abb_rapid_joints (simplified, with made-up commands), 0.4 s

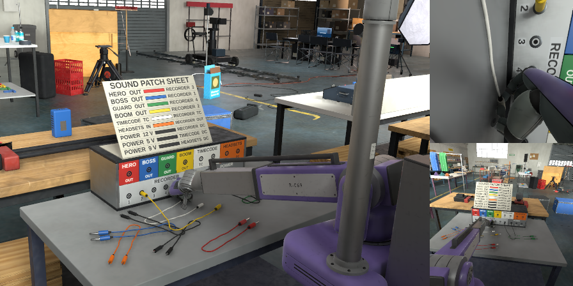R joints -11 73 232 -51 -29 2, 885 64 2, 36 -64 -68, 88 48 0, 0, tips 18 36 104, 19 59 104, 7 32 76, -8 29 69, -17 30 60. Torso joints 654. Base. Camera -653 910 751, 81 -52 -28, -53 -85 4
MoveAbsJ [-10.9,73.3,232.4,-51.2,-28.6,1.9], v10, fine, tool0;
g_MoveTo 0.0;
Set_thumb [17.6,36.2,103.7];
Set_index [19.2,58.6,103.6];
Set_middle [7.2,32.2,75.6];
Set_ring [-7.9,29.0,68.6];
Set_little [-16.6,30.2,60.4];
Set_torso [654.5];
Set_base [0.0,0.0,0.0];

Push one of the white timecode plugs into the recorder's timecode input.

MoveAbsJ [-11.0,74.7,222.6,-49.3,-29.5,-0.3], v100, fine, tool0;
g_MoveTo 0.3;
Set_thumb [18.6,44.7,98.5];
Set_index [20.5,49.6,98.2];
Set_middle [7.2,32.6,70.8];
Set_ring [-7.8,29.2,64.2];
Set_little [-16.3,31.1,58.6];
Set_base [-0.2,0.0,0.0];
